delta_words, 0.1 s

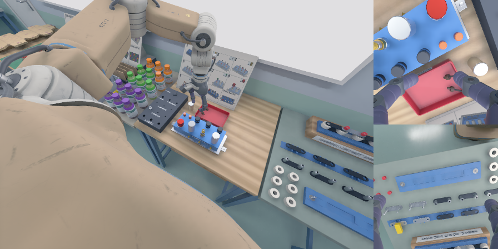R 613 302 -61, 0 100 0, -72 0 70, 126, tips 0 -74 146, 0 74 147. L 49 465 436, 0 100 0, -53 0 85, 46, tips 0 31 146, 0 -31 146. Base. Head 44 55. Camera 577, 0 82 57, 100 0 0

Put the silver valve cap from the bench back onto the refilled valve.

L left 5 away 21 ccw 10 open 1t500500500i500500500
